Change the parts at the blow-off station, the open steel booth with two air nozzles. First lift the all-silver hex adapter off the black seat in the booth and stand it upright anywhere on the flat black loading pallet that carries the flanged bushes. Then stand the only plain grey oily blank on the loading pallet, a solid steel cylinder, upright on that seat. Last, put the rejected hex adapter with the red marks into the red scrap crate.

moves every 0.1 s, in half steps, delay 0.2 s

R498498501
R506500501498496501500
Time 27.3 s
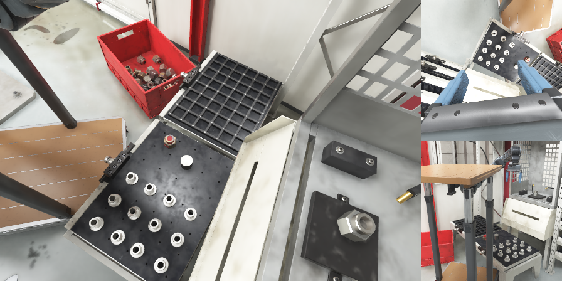C561 R411565281500600500479500598094e473532340

R517502500497492499500
R539510497493484500500
R564518495488474501500
R586524495485466503500
R598526494482460502500
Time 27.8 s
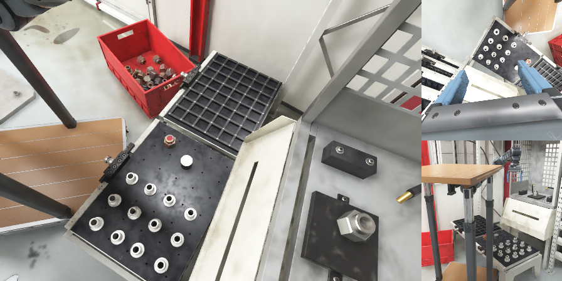C561 R420568280500600495467505594094e477535347

R605528494479458502500
R605528494481458501500
R605528494482458502500
R606528493482458502500
R605526494482458502500e522540560
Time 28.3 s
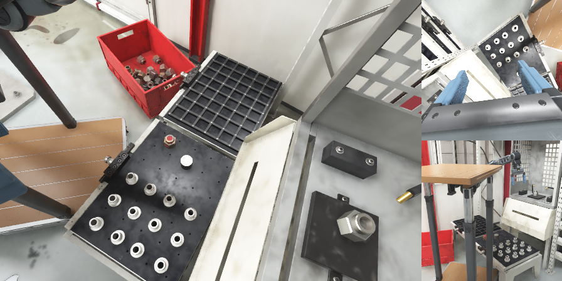C561 R448576278502598478434518573094e487543367

R605526494481458501500e520544554
R605526494481458501500e515538550
R608528494481458501500
R606528495481458501500
R606526495479458502500
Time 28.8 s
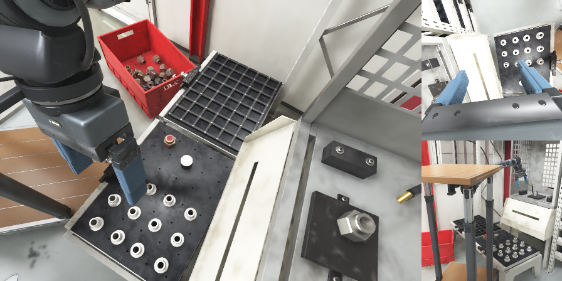C561 R477584276511593464411525538094e492553381

R608526494481458504500
R608526494482458502500
R609526496481458501500
R607526497481458501500e508540512
R607526497481458501500
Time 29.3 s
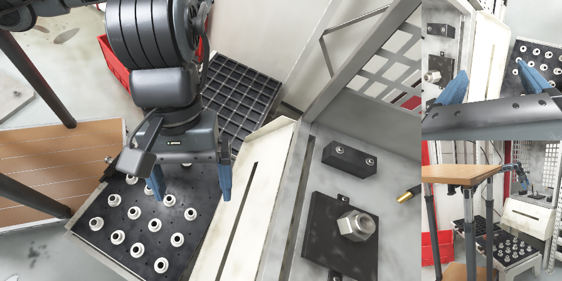C561 R510593274526585455404525492094e494562388

R606526495481458501500
R607526497481458501500
R607526497482458502500
R610526498481458504500
R607526497481458501500
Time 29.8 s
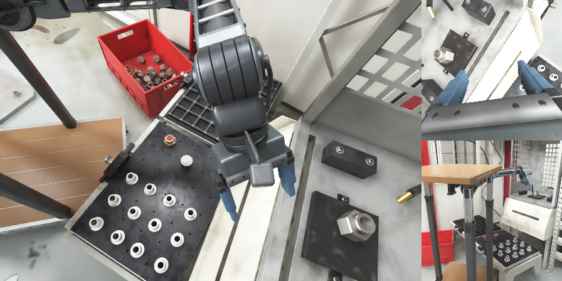C561 R537600274540579454412519456094e495571387

R605526498481458501500
R605526498481458501500
R603526498481458501500
R591522498484462501500
R569516499488470501500
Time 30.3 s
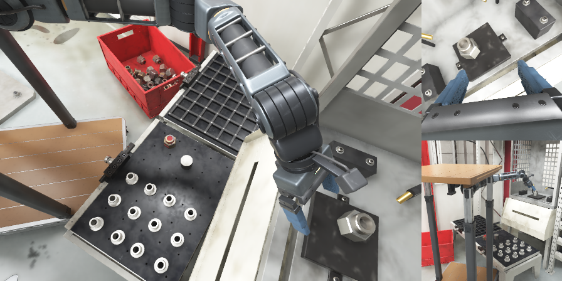C561 R566609273555573460436506423094e496579377

R547508497490480500500
R524500496494490499500
R506498498
hold
hold
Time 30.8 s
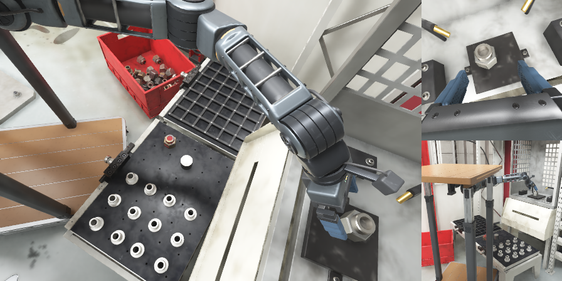C561 R578612273561571464449500414094e496581370

hold
hold
R497494499
R496492501
R496490501
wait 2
